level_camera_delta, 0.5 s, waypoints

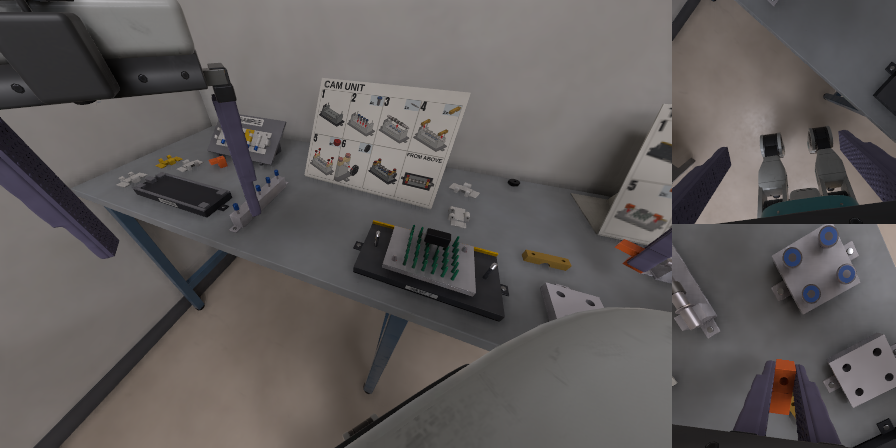R 550 316 249, 0 100 0, -87 0 -50, 22. L -159 157 175, 0 100 0, 90 0 44, 128. Base. Head -26 43. Camera 405, 0 68 73, 100 0 0

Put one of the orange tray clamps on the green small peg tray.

R318479507499443501478 L500500500 B500500500 E501500
